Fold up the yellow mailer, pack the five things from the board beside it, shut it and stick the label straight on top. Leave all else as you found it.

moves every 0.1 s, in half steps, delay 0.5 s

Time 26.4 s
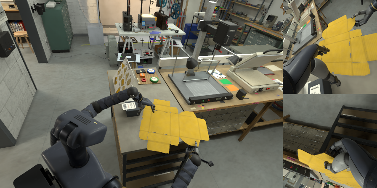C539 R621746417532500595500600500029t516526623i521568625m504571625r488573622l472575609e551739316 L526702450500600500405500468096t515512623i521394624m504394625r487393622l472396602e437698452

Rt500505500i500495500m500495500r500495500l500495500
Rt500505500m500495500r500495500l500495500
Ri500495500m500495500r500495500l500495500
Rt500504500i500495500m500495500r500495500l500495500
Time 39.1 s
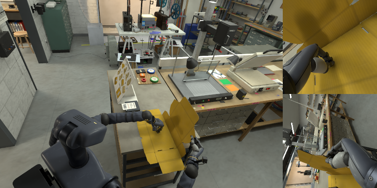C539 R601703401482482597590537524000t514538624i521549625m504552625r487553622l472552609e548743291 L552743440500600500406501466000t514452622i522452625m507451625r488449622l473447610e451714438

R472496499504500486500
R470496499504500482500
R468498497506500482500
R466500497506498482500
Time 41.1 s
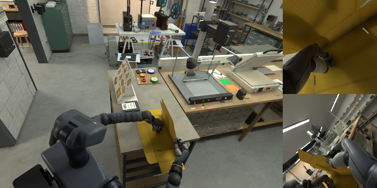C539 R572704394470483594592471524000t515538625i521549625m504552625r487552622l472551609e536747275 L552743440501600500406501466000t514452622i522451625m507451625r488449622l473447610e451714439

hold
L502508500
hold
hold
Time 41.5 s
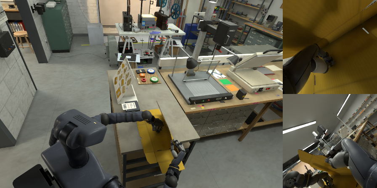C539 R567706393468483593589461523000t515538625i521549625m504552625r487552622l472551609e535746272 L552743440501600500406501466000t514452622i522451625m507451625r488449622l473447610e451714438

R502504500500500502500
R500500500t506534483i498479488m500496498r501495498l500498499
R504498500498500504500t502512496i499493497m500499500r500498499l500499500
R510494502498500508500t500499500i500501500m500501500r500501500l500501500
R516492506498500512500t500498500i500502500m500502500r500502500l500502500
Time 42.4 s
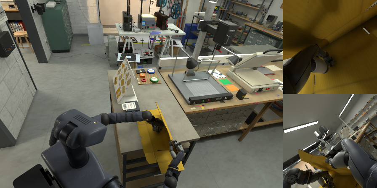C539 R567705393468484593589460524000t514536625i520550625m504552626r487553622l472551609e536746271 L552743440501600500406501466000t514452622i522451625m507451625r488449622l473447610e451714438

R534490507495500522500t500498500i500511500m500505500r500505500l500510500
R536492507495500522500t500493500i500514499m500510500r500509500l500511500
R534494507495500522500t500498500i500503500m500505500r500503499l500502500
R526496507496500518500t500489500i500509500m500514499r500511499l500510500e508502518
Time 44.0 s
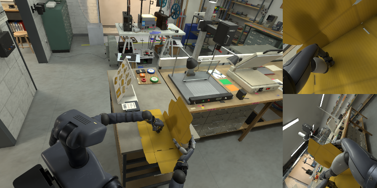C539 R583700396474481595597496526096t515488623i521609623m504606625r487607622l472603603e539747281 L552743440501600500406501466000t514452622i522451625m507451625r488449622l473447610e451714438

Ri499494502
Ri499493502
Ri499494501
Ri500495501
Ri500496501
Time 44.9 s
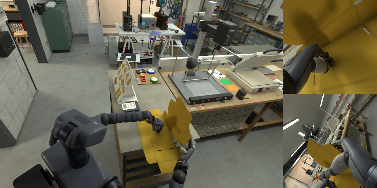C539 R583700396474481595597496526096t515488623i521600625m504606625r487607622l472603603e539747281 L552743440501600500406501466000t514452622i522451625m507451625r488449622l473447610e451714438

Ri500501499
Ri500502499
Ri500502499
hold
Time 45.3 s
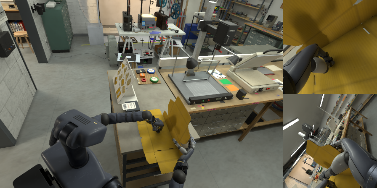C539 R583700396474481595597496526096t515488623i521596627m504606625r487607622l472603603e539747281 L552743440501600500406501466000t514452622i522451625m507451625r488449622l473447610e451714438

Ri500499500
Ri499497501
Ri499496501
hold
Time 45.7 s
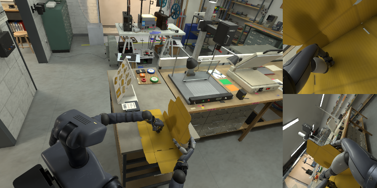C539 R583700397474481595597496526096t515488623i521598626m504606625r487607622l472603603e539747281 L552743440501600500406501466000t514452622i522451625m507451625r488449622l473447610e451714438

Ri500498500
hold
Ri501500500
hold
hold
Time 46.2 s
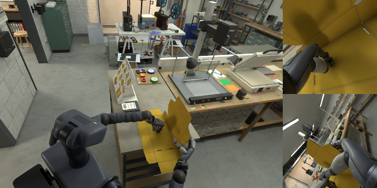C539 R583700396474481595597496526096t515488623i520596626m504606625r487607622l472603603e539747281 L552743440501600500406501466000t514452622i522451625m507451625r488449622l473447610e451714438

hold
Ri500498501
hold
Ri499497501
Ri499499500
hold
Ri500501499
Ri500502499
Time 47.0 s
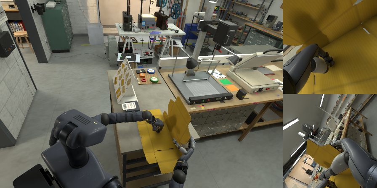C539 R583700396474481595597496526096t515488623i521596627m504606625r487607622l472603603e539747281 L552743440501600500406501466000t514452622i522451625m507451625r488449622l473447610e451714438

Ri500501500
Ri500498501
Ri500498501
Ri501499500
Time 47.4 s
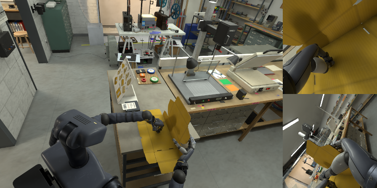C539 R583700396474481595597496526096t515488623i520595627m504606625r487607622l472603603e539747281 L552743440501600500406501466000t514452622i522451625m507451625r488449622l473447610e451714438

Ri501501500
hold
Ri500501500
hold
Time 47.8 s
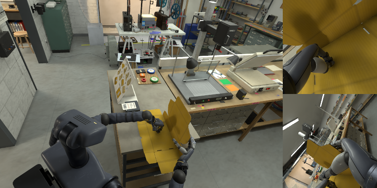C539 R583700396474481595597496526096t515488623i520596627m504606625r487607622l472603603e539747281 L552743440501600500406501466000t514452622i522451625m507451625r488449622l473447610e451714438

hold
Ri500501499
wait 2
Ri500499501
Ri500497501
Ri500498500
Ri500499500
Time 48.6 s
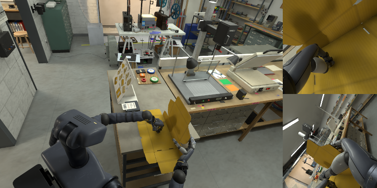C539 R583700396474481595597496526096t515488623i521598626m504606625r487607622l472603603e539747281 L552743440501600500406501466000t514452622i522451625m507451625r488449622l473447610e451714438

hold
Ri500498501
hold
Ri500498500
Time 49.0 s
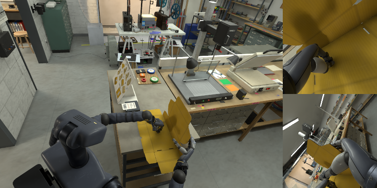C539 R583700396474481595597496526096t515488623i521597626m504606625r487607622l472603603e539747281 L552743440501600500406501466000t514452622i522451625m507451625r488449622l473447610e451714438

hold
Ri500501500
Ri500499501
Ri500499500
Ri500499500
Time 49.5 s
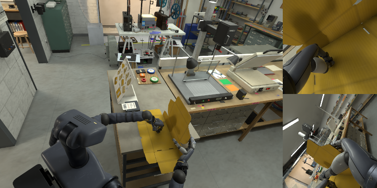C539 R583700396474481595597496526096t515488623i521597627m504606625r487607622l472603603e539747281 L552743440501600500406501466000t514452622i522451625m507451625r488449622l473447610e451714438

Ri500501499
hold
hold
R502504492i499498501
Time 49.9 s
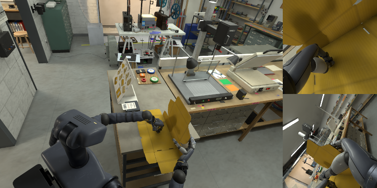C539 R583700396474481595597496526096t515488623i521597627m504606625r487607622l472603603e539747281 L552743440501600500406501466000t514452622i522451625m507451625r488449622l473447610e451714438

R506510482i499496501
R509516472i500497501
R513520464i500499500
R513522460498500498500
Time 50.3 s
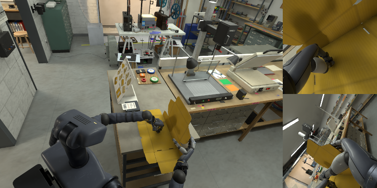C539 R583700397474481595597496526096t515488623i521598626m504606625r487607622l472603603e539747281 L552743440501600500406501466000t514452622i522451625m507451625r488449622l473447610e451714438

R513524462494500498500t500501500m500499500r500499500l500501500
R511522472486500496500i501507499
R508520486480500492500t500502501m500498500r500498500l500499500
R506520494476498491500t500501501i501506499
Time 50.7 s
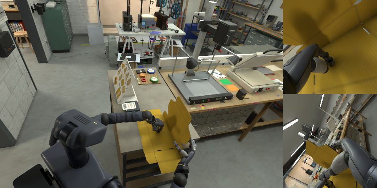C539 R584703391474481595597496526096t515488623i520596627m504606625r487607622l472603603e540744273 L552743440501600500406501466000t514452622i522451625m507451625r488449622l473447610e451714438

R506520498474498491500t500502501i500501500m500498500r500498500l500499501
R506518498472500491500
R504518498472500489500t500502500i500499500m500498500r500498500e522466487
R504518498472500489500t500501500l500499501
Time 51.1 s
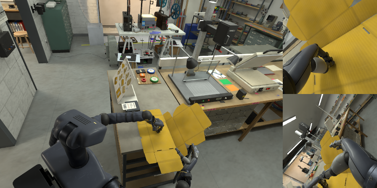C539 R586708384474491596596495526096t515489623i521602625m504605625r487605622l472603603e543736263 L552743440501600500406501466000t514452622i522451625m507451625r488449622l473447610e451714438

R504518500472500491500t500501500i500499500r500498500l500498501
R504516500472498491500t500501500i500499500m500498500
R504516500472498489500t500502500i500498500m500497500r500498500
R504518500472500489500
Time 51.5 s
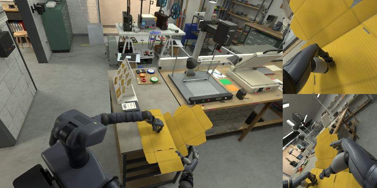C539 R587713384473513595596493528096t515491624i521602625m504603625r487603622l472603603e547729259 L552743440501600500406501466000t514452622i522451625m507451625r488449622l473447610e451714438

R504518500472500491500t500502500i500498500m500498500r500498500
R504520500472498491500i500499500l500499501
R504520502472498489500t500502500r500498500l500501500
R504520502472500489500i500499500m500499500l500498501
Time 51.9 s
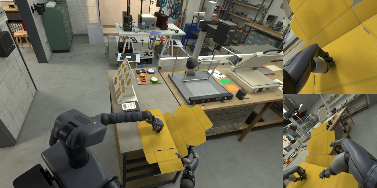C539 R588718383474534590595492530092t515493624i521600625m504601625r487601622l472601604e552721258 L552743440501600500406501466000t514452622i522451625m507451625r488449622l473447610e451714438

R504518500472500491500t500502500i500498500m500498500r500498500l500498501
R502516500472500491500l500497501
R502518500472500491500t500502500i500498500m500497500r500498500l500499500
R502518502472498491500l500499501
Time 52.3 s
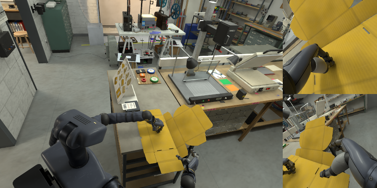C539 R589723383477554581594491533088t515495624i521598625m504599625r487599622l472600604e557716259 L552743440501600500406501466000t514452622i522451625m507451625r488449622l473447610e451714438

R504520502472498489500t500502500i500498500m500498500r500498500l500498501
R502522506474500491500l500498501
R498522510478500493500
R492524516484500494500l500499501
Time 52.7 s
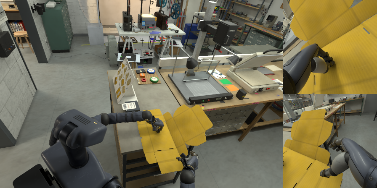C539 R589727382482571568593491534084t515498624i521596625m504597625r487597622l472597606e561713263 L552743440501600500406501466000t514452622i522451625m507451625r488449622l473447610e451714438

R489524522492500496500
R487522524496500498500l500500501
R488514520
R494508512
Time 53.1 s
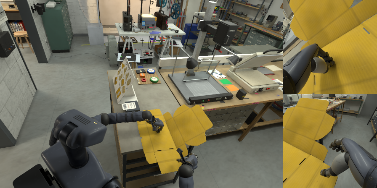C539 R590732382487584553593491537080t515500624i521594625m504595625r487595622l472596606e564715270 L552743440501600500406501466000t514452622i522451625m507451625r488449622l473447610e451714438

R496504508m501499501
R496502506m502498501 L498508500
hold
hold
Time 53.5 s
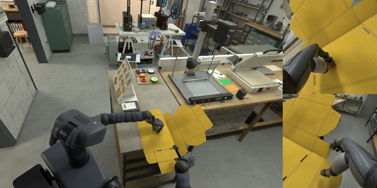C539 R588736386489587549593491537080t515500624i521594625m503595625r487595622l473595607e564719276 L552743440501600501406501466000t514452622i522451625m507451625r488449622l473447610e451714438

Rm502498500
hold
hold
Rm502499500
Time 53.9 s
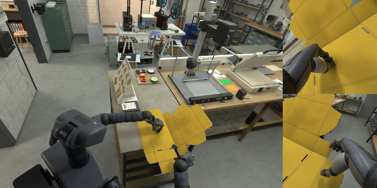C539 R587737387489587549593491536080t515500624i521594625m503595625r487595622l473594607e563720276 L552743441501600501406501466000t514452622i522451625m507451625r488449622l473447610e451714439

hold
Rm502499501
hold
R500500502m502500501 L500508498
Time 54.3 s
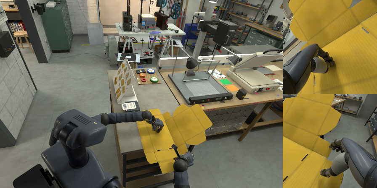C539 R587737387489587549593491536079t515500624i521594625m503594625r487595622l473594607e563720276 L552743441501600501406501466000t514452622i522451625m507451625r488449622l473447610e451714439

hold
hold
R500502500
R500502496m502501500
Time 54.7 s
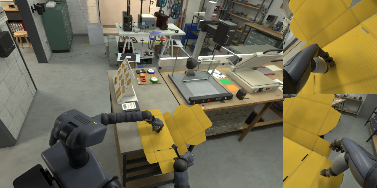C539 R587737387489587549593491537079t515500624i521594625m504593626r487595622l473594607e563720276 L552743441501600501406501466000t514452622i522451625m507451625r488449622l473447610e451714439

R502500490
R504498484m500501499
R506496482m499500499
R506496484m498500500
R506498484
R504498484m499500500
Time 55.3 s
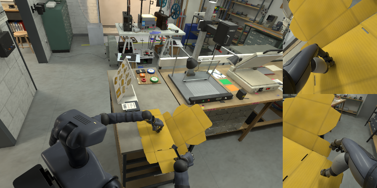C539 R587737386489587549592491537080t515500624i521594625m506594626r487595622l473594607e563719275 L552743441501600500406501466000t514452622i522451625m507451625r488449622l473447610e451714438

R504498486
R502498490
hold
hold
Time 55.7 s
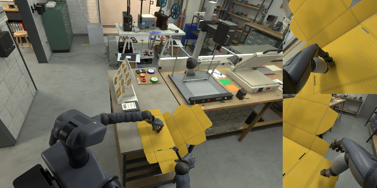C539 R588736383489587549592491537080t515500624i521594625m504594625r487595622l473594607e563716271 L552743441501600500406501466000t514452622i522451625m507451625r488449622l473447610e451714438

R502502500
hold
R502500500
R508490496
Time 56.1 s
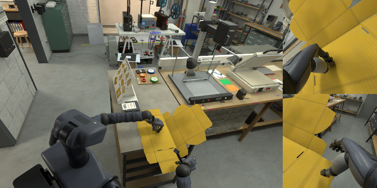C539 R588735380489586549592491537080t515500624i521594625m504594625r487595622l473594607e563714268 L552743441501600500406501466000t514452622i522451625m507451625r488449622l473447610e451714438

R518480492
R528470487
R532464485502500502500r500499500
R536466489504502508500e508472492
R538472495506506516500t500502500r500498500l499500500
R538482505509510524500t500501500i500499500m500498500r500499500
